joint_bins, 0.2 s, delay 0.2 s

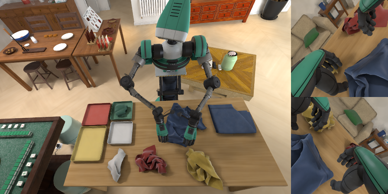R joints 71 35 -81 84 46 -54 44, 605 -101 82, 0 0 -100, 97 24 0, 50, tips 15 15 124, 21 80 125, 4 79 125, -12 80 121, -28 81 109. L joints 56 18 -53 70 38 -60 17, 634 56 79, 0 0 -100, -93 38 0, 43, tips 15 -18 124, 21 -76 125, 4 -76 125, -13 -77 122, -28 -78 109. Torso joints 285. Base. Camera 1022 -144 1108, -61 -8 -79, -1 100 -9

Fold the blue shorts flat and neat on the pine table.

130 137 132 144 125 124 133 104 128 133 127 128 127 128 128 128 128 128 128 128 128 128 128 126 139 133 145 131 125 129 105 128 128 128 128 128 128 128 128 128 128 128 128 128 128 128 128 128 128 128
